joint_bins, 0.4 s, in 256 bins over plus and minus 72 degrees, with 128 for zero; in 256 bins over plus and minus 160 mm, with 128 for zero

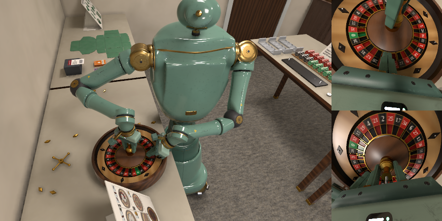R joints 12 68 -28 134 97 -111 119, 294 -320 933, 0 0 -100, -54 -84 0, 36. L joints 42 -5 -74 83 71 -70 -7, 306 -229 893, -10 -66 -75, -99 15 -1, 0. Torso joints 394. Base. Camera 913 -245 1754, -72 11 -68, 12 99 3

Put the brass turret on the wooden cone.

130 129 125 128 127 130 187 61 128 128 128 128 128 128 128 0 128 128 128 128
